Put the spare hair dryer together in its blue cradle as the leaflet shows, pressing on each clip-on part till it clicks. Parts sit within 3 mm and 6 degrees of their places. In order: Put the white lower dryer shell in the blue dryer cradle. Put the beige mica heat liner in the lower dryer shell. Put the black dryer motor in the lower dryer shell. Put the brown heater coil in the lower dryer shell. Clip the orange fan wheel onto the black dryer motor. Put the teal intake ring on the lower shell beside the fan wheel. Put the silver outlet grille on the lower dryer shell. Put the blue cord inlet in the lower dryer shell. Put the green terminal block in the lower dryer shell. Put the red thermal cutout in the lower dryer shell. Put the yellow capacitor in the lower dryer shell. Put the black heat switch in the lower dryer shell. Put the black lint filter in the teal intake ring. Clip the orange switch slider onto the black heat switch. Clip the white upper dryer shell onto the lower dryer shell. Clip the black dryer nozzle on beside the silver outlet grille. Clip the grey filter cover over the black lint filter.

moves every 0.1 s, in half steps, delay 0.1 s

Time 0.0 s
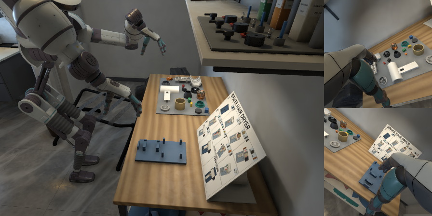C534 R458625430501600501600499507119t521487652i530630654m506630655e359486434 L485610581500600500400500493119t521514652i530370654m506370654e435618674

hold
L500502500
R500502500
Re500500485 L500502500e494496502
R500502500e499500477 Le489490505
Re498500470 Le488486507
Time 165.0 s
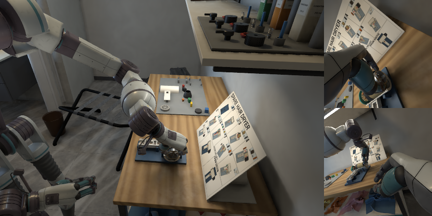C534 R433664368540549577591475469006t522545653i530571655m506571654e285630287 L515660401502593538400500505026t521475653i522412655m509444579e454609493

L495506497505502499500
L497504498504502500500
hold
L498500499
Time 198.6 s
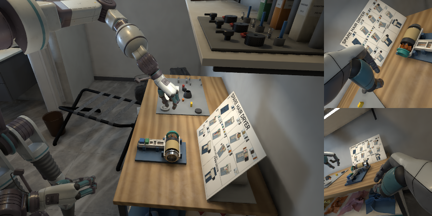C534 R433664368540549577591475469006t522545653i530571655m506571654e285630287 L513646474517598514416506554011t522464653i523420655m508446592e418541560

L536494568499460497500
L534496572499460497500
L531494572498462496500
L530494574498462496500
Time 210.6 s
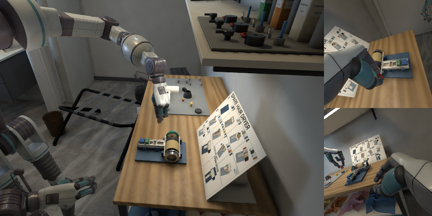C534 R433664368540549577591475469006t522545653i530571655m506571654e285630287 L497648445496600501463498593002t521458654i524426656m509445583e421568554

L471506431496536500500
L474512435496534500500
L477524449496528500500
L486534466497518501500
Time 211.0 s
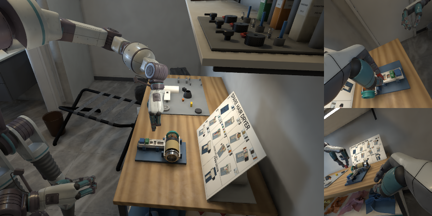C534 R433664368540549577591475469006t522545653i530571655m506571654e285630287 L491649431498600498488502599002t521458654i524426656m509445583e425582547

L491538483499510502500
L498534496
L500520500
hold
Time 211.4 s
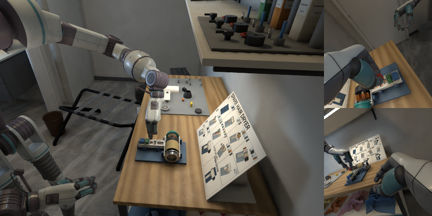C534 R433664368540549577591475469006t522545653i530571655m506571654e285630287 L489656426497600497498503600002t521458654i524426656m509445583e426589543

hold
hold
L501506503498500499500
L501512503497500501500
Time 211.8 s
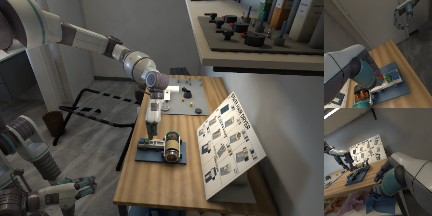C534 R433664368540549577591475469006t522545653i530571655m506571654e285630287 L489657426497600497498503600002t521458654i524426656m509445583e426589542

L502514501
L500514500
L500518500
L498522499
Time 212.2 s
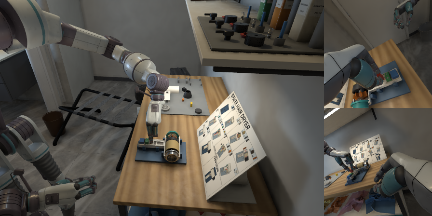C534 R433664368540549577591475469006t522545653i530571655m506571654e285630287 L489659427497600496498504600002t521458654i524426656m509445583e425591542

L500522500
L500518500
L500510500
hold
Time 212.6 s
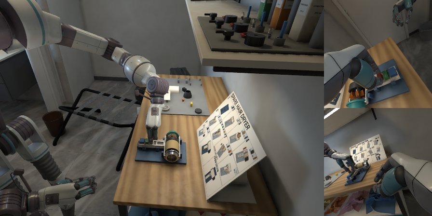C534 R433664368540549577591475469006t522545653i530571655m506571654e285630287 L489664427496600496498504600002t521458654i524426656m509445583e425593541

hold
Lt501496499i501504499
Lt501500500i500501500
Lt500501500i500499500
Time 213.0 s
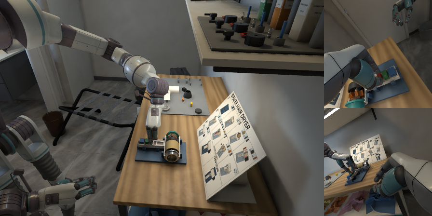C534 R433664368540549577591475469006t522545653i530571655m506571654e285630287 L489664427497600496498504600002t521458654i524426656m509445583e425593541

Lt500501500
Lt500501500i500499500
Lt500501500i500499500
Lt500505500i499495500m500500501
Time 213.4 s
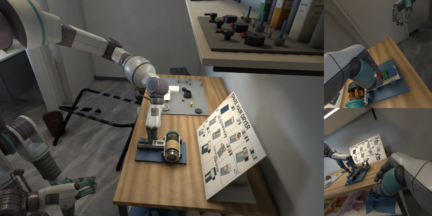C534 R433664368540549577591475469006t522545653i530571655m506571654e285630287 L489664427497600496498504600004t521460654i524425656m509445583e425593541

Lt500506499i499494499m500501504
Lt500504499m500500507
Li500498499m500500506
Lm500500503
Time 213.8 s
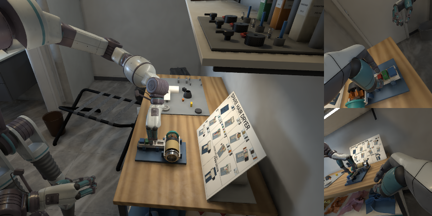C534 R433664368540549577591475469006t522545653i530571655m506571654e285630287 L489664427497600496498504600012t521465653i523419655m509446589e425593541

Li500501500m500500503
hold
hold
hold
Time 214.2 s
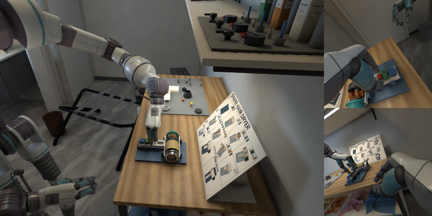C534 R433664368540549577591475469006t522545653i530571655m506571654e285630287 L489664427497600496498504600012t521465653i523419655m509446592e425593541

hold
L500494500
L500482500t500499500
L506468506
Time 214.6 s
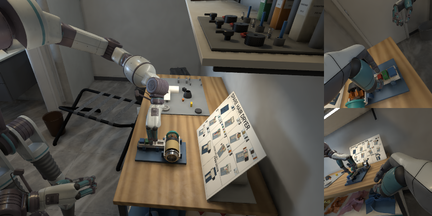C534 R433664368540549577591475469006t522545653i530571655m506571654e285630287 L489664427497600496498504600012t521465653i523420655m509446592e425593541

L514454515
L529450534499502497500t500504500i499496500
L547454558499504495500t500508500i499492500
L561464576497504493500
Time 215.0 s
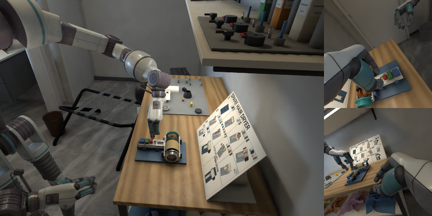C534 R433664368540549577591475469006t522545653i530571655m506571654e285630287 L492655430498600496498504600012t521465653i523419655m509446592e425587544

L567472582497504493500
L569478583499504495500
L569482583500504493500e506478506
L569484583500504493500e505482503
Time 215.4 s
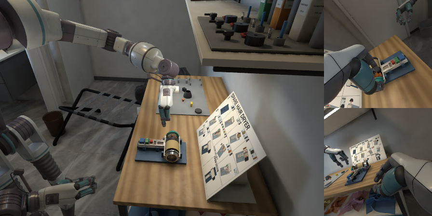C534 R433664368540549577591475469006t522545653i530571655m506571654e285630287 L506649447502600494501506600022t521472653i522412655m509446593e424581548

L566490584500504493500e507490500
L567494587501504491500
L567502587502502492500
L567502587503502490500
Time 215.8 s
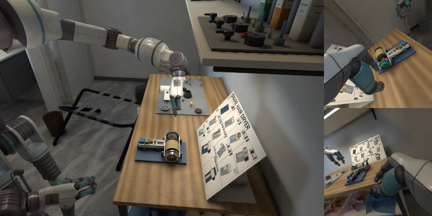C534 R433664368540549577592475469006t522545653i530571655m506571654e285630287 L521647465508599492505507600023t521472653i522412655m509446593e425578548

L563508586503502490500
L559512589503500490500
L554512593503500490500
L552510596505500491500e517500487
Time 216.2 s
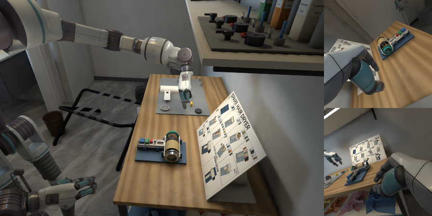C534 R433664368540549577591475469006t522545653i530571655m506571654e285630287 L534648484514599493507506600023t521472653i522412655m509446593e428581545

L549504597506500494500e524496484
L548498599508500495500e528498480
L545500597507502497500e533500476
L542496593507502497500
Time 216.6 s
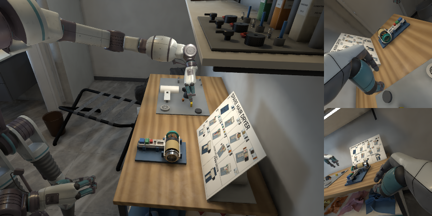C534 R433664368540549577591475469006t522545653i530571655m506571654e285630287 L545649504518598495508504600023t521472653i522412655m509446593e432581542

L537496583
L530500567505500499500
L519512546505500499500
L511514528
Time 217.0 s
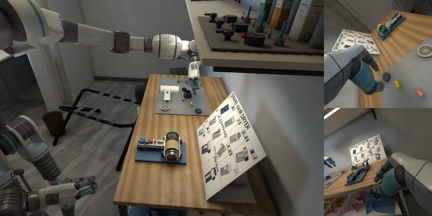C534 R433664368540549577591475469006t522545653i530571655m506571654e285630287 L553648522520598496509502600023t521472653i522412655m509446593e441581535

hold
L501502503503500499500
hold
hold
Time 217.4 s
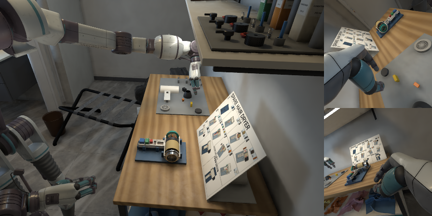C534 R433664368540549577591475469006t522545653i530571655m506571654e285630287 L554650526520598498509500600023t521472653i522412655m509446593e443581533

L496516500500502500500
L489534498
L483556497500502500500
L480564498502502501500
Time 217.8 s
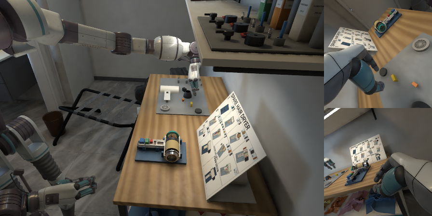C534 R433664368540549577591475469006t522545653i530571655m506571654e285630287 L553653525521598498510500599023t521472653i522412655m509446593e442583533

L483564497502504501500
L492554498
L497542498
L498534499
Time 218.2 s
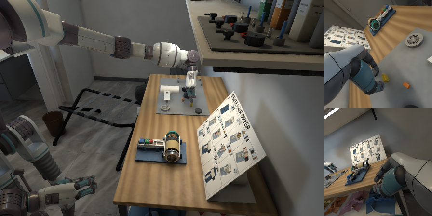C534 R433664368540549577591475469006t522545653i530571655m506571654e285630287 L550666525520598498512500599023t521472653i522412655m509446593e442588531

L500526500
L500518500
L500508500
hold
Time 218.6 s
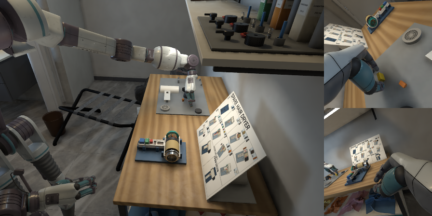C534 R433664368540549577591475469006t522545653i530571655m506571654e285630287 L550672525520598498512500599023t521472653i522412655m509446593e443590528

hold
Lt500497500i500504500
Lt500495500i500505500
Li500506500
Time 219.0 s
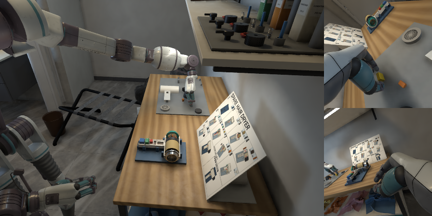C534 R433664368540549577591475469006t522545653i530571655m506571654e285630287 L550672525520598498512499599022t521471653i522412655m509446593e443590528

Lt500496500i501506500
Lt500497500i501506500
Lt500497500i501506500
Lt500497500i500506500
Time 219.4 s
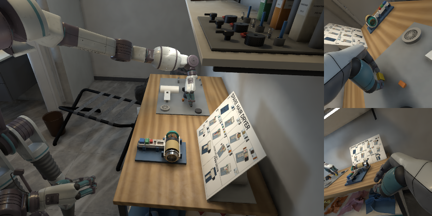C534 R433664368540549577591475469006t522545653i530571655m506571654e285630287 L550672525520598498512499599013t521466653i523420655m509446593e443590528

Lt500501500i500502499
Lt501497499i501504498m500500498
Lt501496499m500501496
Lt501494499
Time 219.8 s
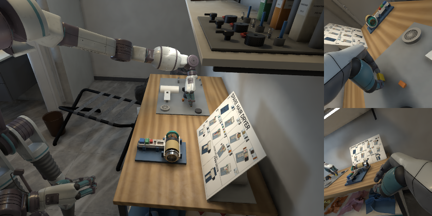C534 R433664368540549577591475469006t522545653i530571655m506571654e285630287 L550672525520598498512499599012t521467653i524423655m509446592e443590528

Lt500495499i500504500m500500496
L500496500m500500496
L500490500m500500496
L500480500m500500497e495486513
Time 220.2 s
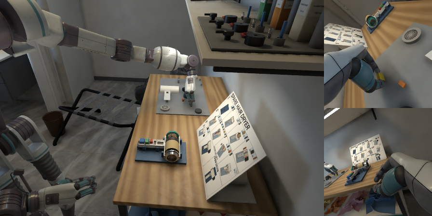C534 R433664368540549577591475469006t522545653i530571655m506571654e285630287 L550672525520598498512499599010t521465653i523422655m509446586e443590528

L500472500
L500466500m500499498
L500470500
L499476502
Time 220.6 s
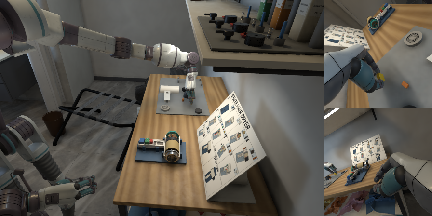C534 R433664368540549577591475469006t522545653i530571655m506571654e285630287 L550667525520598498512499599010t521465653i523422655m509446584e442587531

L499488502
hold
hold
hold
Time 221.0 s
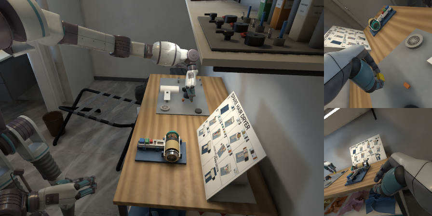C534 R433664368540549577591475469006t522545653i530571655m506571654e285630287 L550664525520598498512499599011t521465653i523422655m509445583e441586532

L496484491
L491470480
L478464459499498502500
L464470436
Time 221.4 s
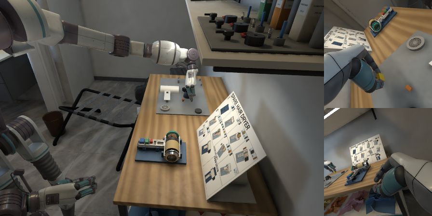C534 R433664368540549577591475469006t522545653i530571655m506571654e285630286 L549660522520598499512499599011t521465653i523422655m509445583e437584537

L453480418498500503500
L450486412498500503500e458480540
L448494408498498503500e462478536
L445496409e467478532
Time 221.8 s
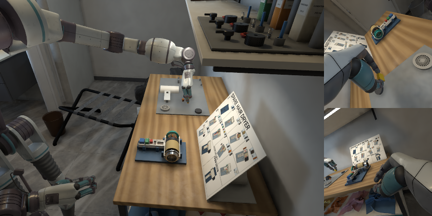C534 R433664368540549577591475469006t522545653i530571655m506571654e285630286 L540656507518598499511499599011t521465653i523422655m509445583e429582544

L442498410e473480526
L441498411499500502500
L442498410499498502500
L444496411500498500500
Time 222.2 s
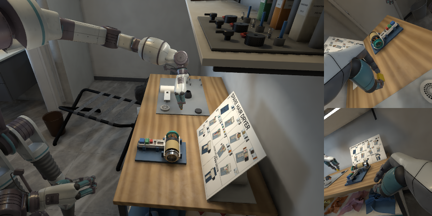C534 R433664368540549577591475469006t522545653i530571655m506571654e285630287 L528655488517598500510499599011t521465653i523422655m509445583e423577550

L444494411500498500500
L444492411500498500500
L445490409
L448486408498498499500e502496501
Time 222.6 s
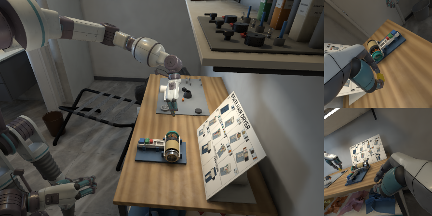C534 R433664368540549577591475469006t522545653i530571655m506571654e285630287 L516654469517598501508497600011t521465653i523422655m509445583e421574552

L449486409498496499500e504502498
L451486407497496501500e507514492
L453486407496498500500
L452490408496498500500
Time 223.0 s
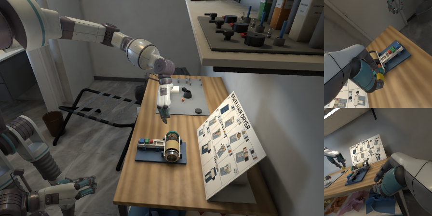C534 R433664368540549577591475469006t522545653i530571655m506571654e285630287 L505651450518598502505497600011t521465653i523422655m509445583e422575551

L455494412497496501500
L457502416497496501500
L470516438
L480530463
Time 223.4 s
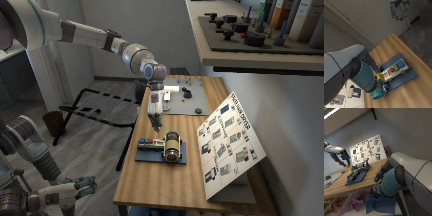C534 R433664368540549577591475469006t522545653i530571655m506571654e285630287 L496650431518598500503499600011t521465653i523422655m509445583e424583547

L491536483498500499500
L498532496
L500520500
hold
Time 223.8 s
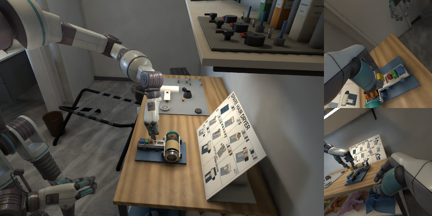C534 R433664368540549577591475469006t522545653i530571655m506571654e285630287 L493656426518598500503500600011t521465653i523422655m509445583e424589544

hold
hold
L497504501501498498500
L497508501501496498500
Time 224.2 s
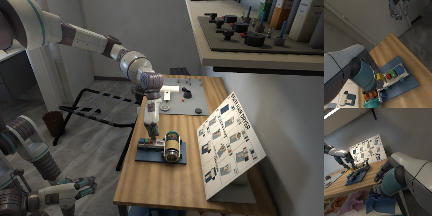C534 R433664368540549577591475469006t522545653i530571655m506571654e285630287 L493657426518598500503500600011t521465653i523422655m509445583e424590544

L498510499
L500512500
L500518500
L500522500
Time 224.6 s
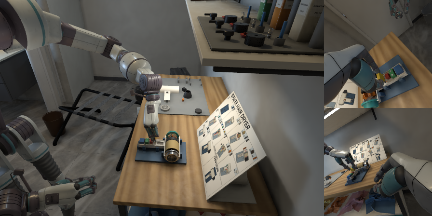C534 R433664368540549577591475469006t522545653i530571655m506571654e285630287 L493659426519598500501500600011t521465653i523422655m509445583e423590544

L500520500
L500516500501500498500
L500510500
hold
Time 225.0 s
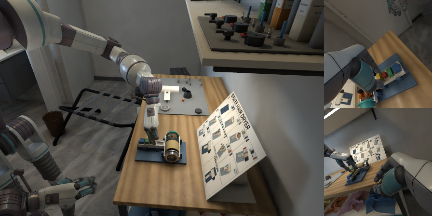C534 R433664368540549577591475469006t522545653i530571655m506571654e285630287 L493664426519598501501499600011t521465653i523422655m509445583e423592543

hold
Lt500497500
Lt500499500i500501500
Lt500501500i500499500
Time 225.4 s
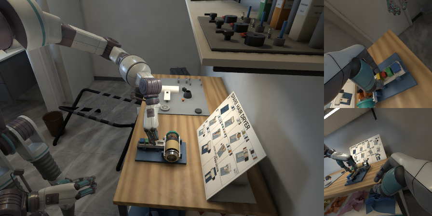C534 R433664368540549577591475469006t522545653i530571655m506571654e285630287 L493664426520598501501499600011t521465653i523422655m509445583e422592543

hold
Lt500501500i500499500
Lt500501500i500499500
Lt500503500i499497500
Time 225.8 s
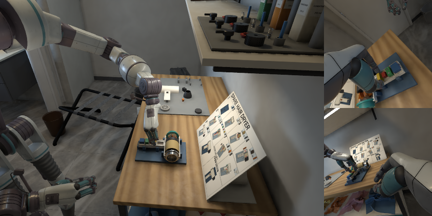C534 R433664368540549577591475469006t522545653i530571655m506571654e285630287 L493664426520598501501499600013t521467653i523421655m509445583e422592543

Lt500507500i499492500m500500503
Li499491499m500500506
Lm500500506
Lt501501500m500500506
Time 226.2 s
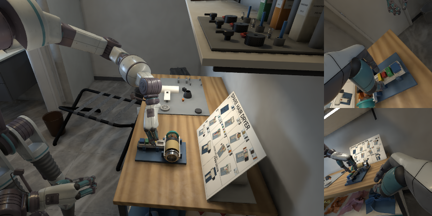C534 R433664368540549577591475469006t522545653i530571655m506571654e285630287 L493664426520598501501499600023t521473653i522413655m509446587e422592543

Lt501499500
hold
Lt500499500m500500502
hold
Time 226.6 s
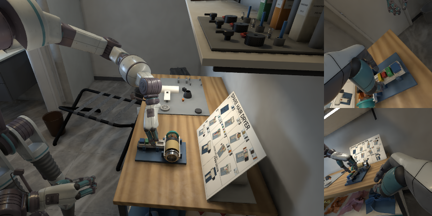C534 R433664368540549577591475469006t522545653i530571655m506571654e285630287 L493664426520598501501499600024t521473653i522411654m509446591e422592543

hold
hold
L500490500
L502476501
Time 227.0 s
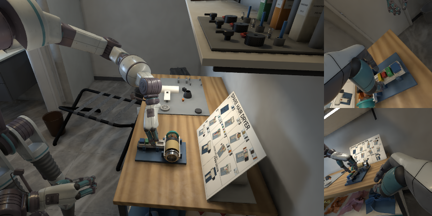C534 R433664368540549577591475469006t522545653i530571655m506571654e285630287 L493664426520598501501499600023t521472653i522411654m509446593e422592543

L507460511500496500500
L517454526499490502500t500499500
L533458555499480502500t500497500i500504500
L546468579499470502500i500502500m500500499
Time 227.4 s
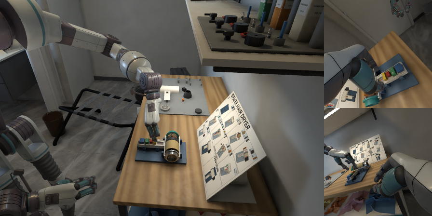C534 R433664368540549577591475469006t522545653i530571655m506571654e285630287 L494656428519598501498499600023t522472653i522411654m509446593e423587545

L552476592499464502500t500499500i500500501m499500500
L554482593497464501500t500499500i500501500
L553488595497464501500t500498500i500503500m500500499
L553490595497464501500t499500500i500502500m500500501
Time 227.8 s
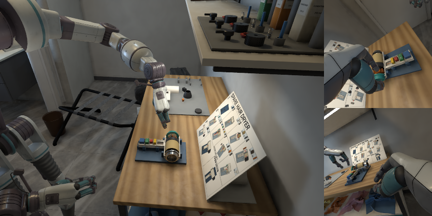C534 R433664368540549577592475469006t522545653i530571655m506571654e285630286 L505651447517598504474500596020t522470653i522412655m508446593e419573553

L552492596497462501500t500498500i500503500m501500500
L550494595497462501500t500501500i500501500m500500501
L547494596497462501500i500500499
L545494597499462502500t500501500i500499500
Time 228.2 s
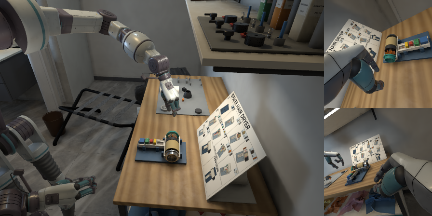C534 R433664368540549577591475469006t522545653i530571655m506571654e285630286 L517649469514599506445502584018t521469653i523416655m509446593e417553559

L543494596500464500500
L540496596498464499500
L537498597498462499500
L534498599498462499500
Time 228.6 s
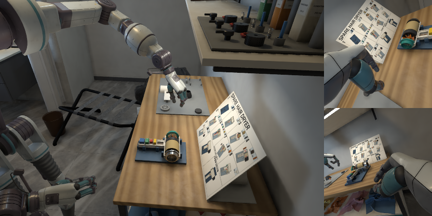C534 R433664368540549577591475469006t522545653i530571655m506571654e285630287 L525648490511599508425503566019t521469653i523414655m509446593e418539559

L528500601498462499500
L523500605497462498500
L516500605497462498500
L509500606497464498500
